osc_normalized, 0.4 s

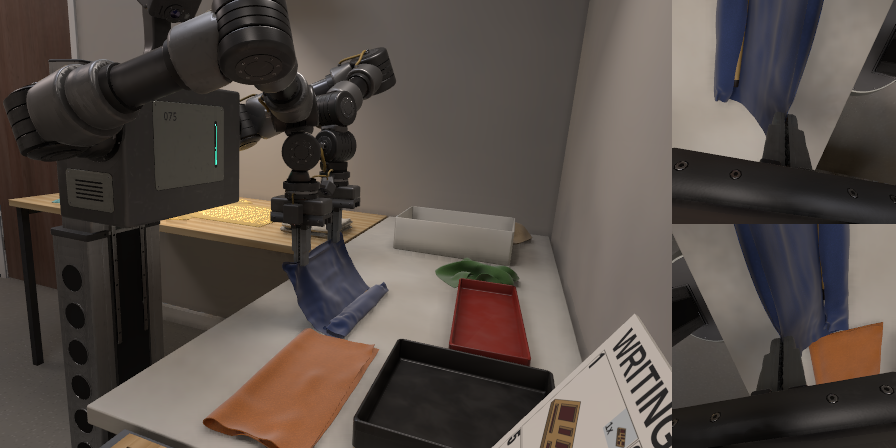R 399 -8 901, 4 0 -100, 100 0 4, 2. L 393 171 907, 4 0 -100, -100 0 -4, 2. Base. Camera 769 -762 1161, -36 91 -22, 92 38 5

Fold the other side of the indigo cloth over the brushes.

[0.254, 0.003, 0.123, -0.004, 0.042, 0.001, 1.00, 0.276, 0.005, 0.128, -0.009, 0.043, -0.001, 0.98, 0.000, 0.000, 0.000]
